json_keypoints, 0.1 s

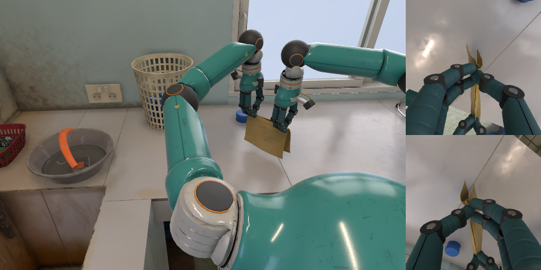R 497 -40 1005, 10 -5 -99, -56 82 -10, 0, tips 0 -8 145, 12 4 146, -12 3 147. L 594 35 1005, 0 -12 -99, 59 -80 10, 0, tips 0 6 146, 12 -5 147, -12 -3 147. Camera -231 260 1467, 83 -6 -55, -7 -100 0
{"right": {"points": [485.6, -33.7, 1123.9, 502.9, -48.0, 1005.6, 491.6, -31.6, 1003.6], "thumb": [0.0, -7.6, 145.2], "index": [11.5, 3.6, 146.3], "middle": [-11.5, 2.5, 146.6]}, "left": {"points": [593.9, 49.8, 1124.1, 600.2, 27.2, 1006.0, 588.5, 43.3, 1004.0], "thumb": [0.0, 5.8, 145.7], "index": [11.5, -4.6, 146.6], "middle": [-11.5, -3.5, 146.6]}}

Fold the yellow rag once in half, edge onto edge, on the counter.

{"right": {"points": [485.5, -33.8, 1123.6, 502.8, -48.2, 1005.3, 491.5, -31.8, 1003.4], "thumb": [0.0, 7.8, 137.6], "index": [11.5, -8.4, 140.6], "middle": [-11.5, -9.5, 140.9]}, "left": {"points": [594.0, 50.0, 1123.9, 600.4, 27.4, 1005.8, 588.7, 43.6, 1003.7], "thumb": [0.0, -10.4, 137.2], "index": [11.5, 8.1, 140.8], "middle": [-11.5, 8.7, 141.0]}}
